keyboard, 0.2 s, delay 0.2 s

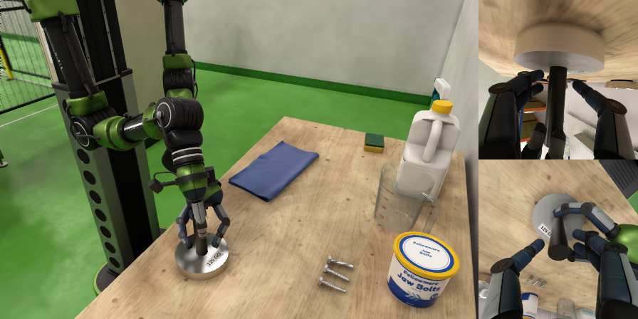R -88 490 541, 7 100 2, -26 0 97, 44, tips 0 -30 146, 12 30 147, -12 31 147. L -89 553 547, 0 53 -85, 100 0 0, 44, tips 0 31 145, 12 -30 147, -12 -30 147. Camera 606, 0 52 85, 100 1 0

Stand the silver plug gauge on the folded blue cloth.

R> x17 thumb 0 4 0 index 0 -4 0 middle 0 -4 0 L> x16 thumb 0 -3 0 index 0 3 0 middle 0 3 0
